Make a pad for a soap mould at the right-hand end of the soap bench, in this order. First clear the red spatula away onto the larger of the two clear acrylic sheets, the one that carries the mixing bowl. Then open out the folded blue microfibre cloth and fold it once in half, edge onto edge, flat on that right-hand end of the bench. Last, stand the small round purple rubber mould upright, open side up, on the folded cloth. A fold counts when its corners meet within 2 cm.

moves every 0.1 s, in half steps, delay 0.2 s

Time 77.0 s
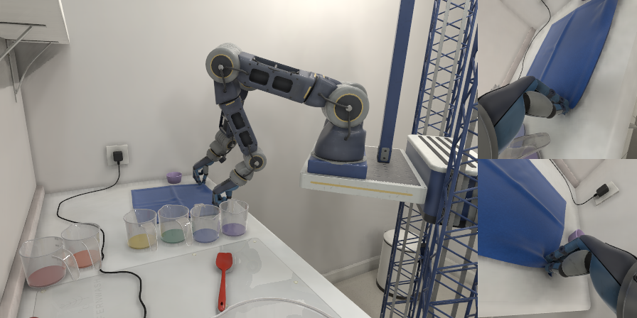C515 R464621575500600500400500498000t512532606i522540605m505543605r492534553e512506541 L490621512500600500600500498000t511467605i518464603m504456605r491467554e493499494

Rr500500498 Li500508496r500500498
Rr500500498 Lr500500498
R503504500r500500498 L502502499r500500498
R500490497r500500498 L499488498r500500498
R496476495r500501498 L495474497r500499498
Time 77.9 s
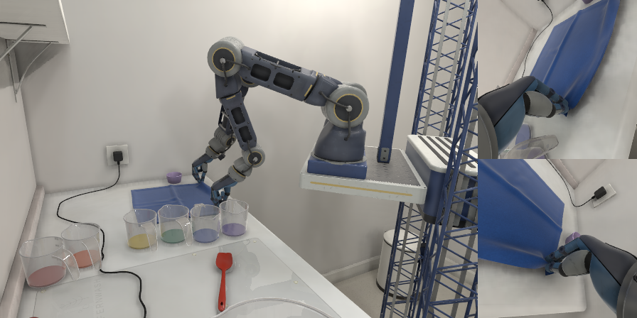C515 R462616574500600500400500498000t513532606i522541605m507543605r492535548e514500541 L488616511500600500600500498000t511467605i517463603m506456606r491466548e496490492

R463444484 L460444483r500499499
R460446483r500501499 L460446483r500499499
R467458485 L470458486
R480472491 L481472490
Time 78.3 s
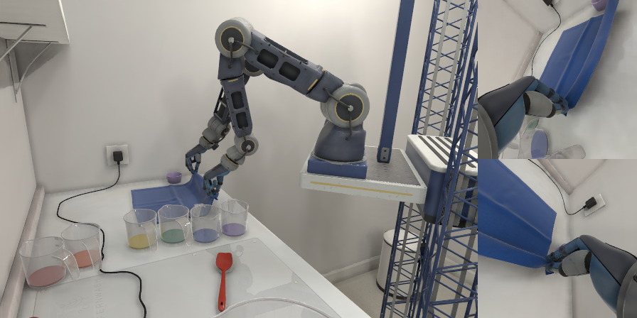C515 R454604571500600500400500498000t513532606i522541605m507543605r492536547e517491543 L480604508500600500600500498000t511467605i517463603m506456606r491464547e503477488

R492484496 L492486496
hold
hold
hold
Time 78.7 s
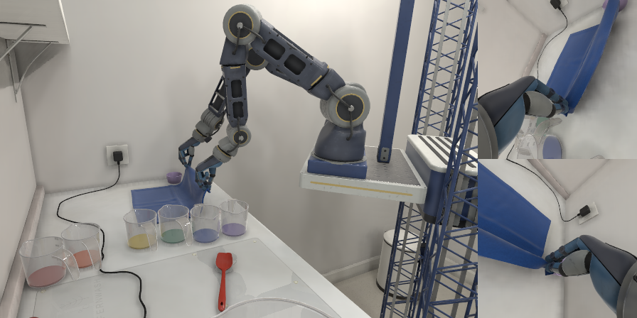C515 R450599569500600500400500498000t513532606i522541605m507543605r492536547e518489544 L476599506500600500600500498000t511467605i517463603m506456606r491464547e505473487

L502498499
hold
R499498498 L499498498
R482492491500498503500 L482492494
R463484484499498506500 L462484485
R440482474499498508500 L438482475
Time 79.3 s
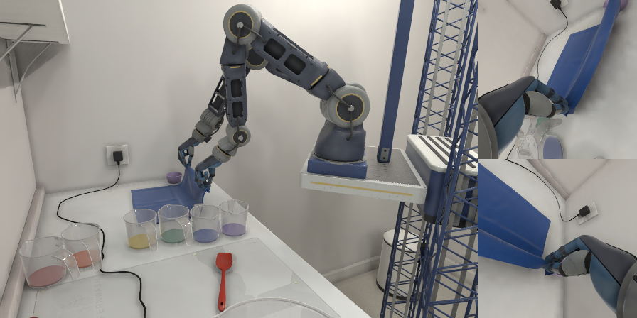C515 R447598568499600500400499497000t513532606i522541605m507543605r492536547e518489544 L473598505500600500600500498000t511467605i517463603m506456606r491464547e506473486

R422484468500498510500 L422484468
R419496468500498510500 L417494468
R423508470499500511500 L421508469
R428520471499500511500 L428520471
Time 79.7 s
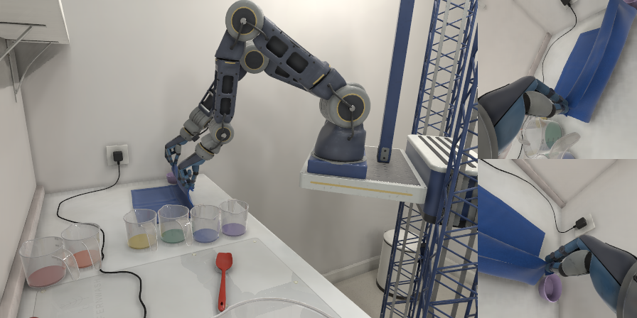C515 R432597562493600500400493496000t513532606i522541605m507543605r492536547e515495545 L458596499501600500600499498000t511467605i517463603m506456606r491464547e506472482

R433528472499500511500 L433528472
R444532479500500510500 L443532477
R455532483501500507500 L455534483
R462534485499500506500 L463536486
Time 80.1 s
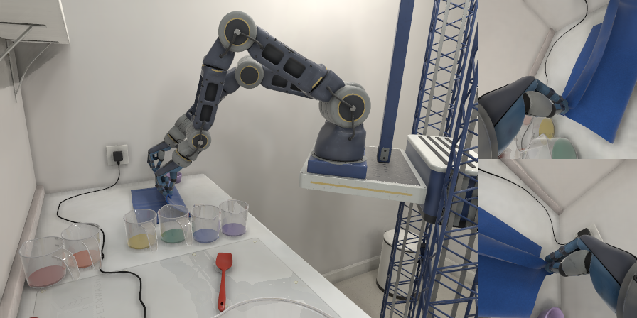C515 R417603557486599499401486496000t513532606i522541605m507543606r492536547e511509546 L443602494501600500600499498000t511467605i517463603m506456606r491464547e500481479

R466538487 L467538485
R467540488500500503500 L469540487
R469540487499500506500 L470542488
R474536487 L474536490
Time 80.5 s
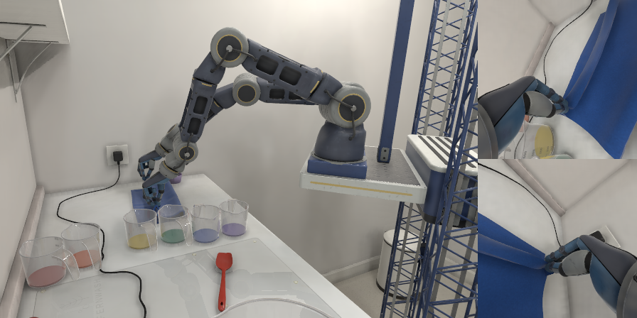C515 R409611554484599499401484496000t513532606i522541605m507543606r492536547e509526546 L435611490501600500600499498000t511467605i517463603m506456606r491464547e495491478

R481528492 L480528491
R491516492500500503500 L491514495
L499504498
hold
